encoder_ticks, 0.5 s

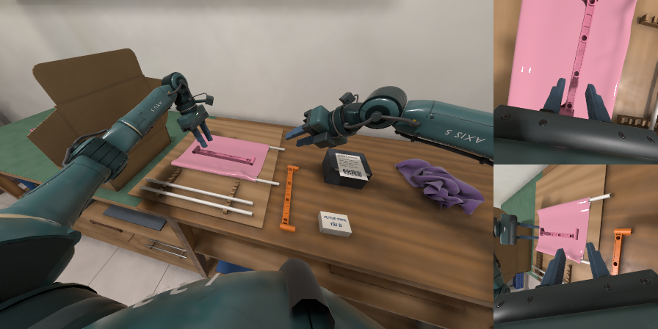R joints 96 37 -92 101 -89 44 57, 538 -10 166, 38 63 -67, 28 -77 -57, 36. L joints 69 38 -44 58 -102 104 -78, 580 306 77, -1 -35 -93, -100 4 0, 34. Torso joints 256. Base. Head 15 42. Camera 110 22 431, 72 19 -67, 26 -97 0
3142,2473,1005,3195,1031,2544,2694,36,2834,2475,1549,2707,893,3227,1157,34,256,0,0,2048,2219,2525

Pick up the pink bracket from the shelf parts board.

3164,2524,1010,3298,957,2539,3006,36,2819,2479,1543,2689,887,3205,1128,34,256,0,0,2048,2219,2524
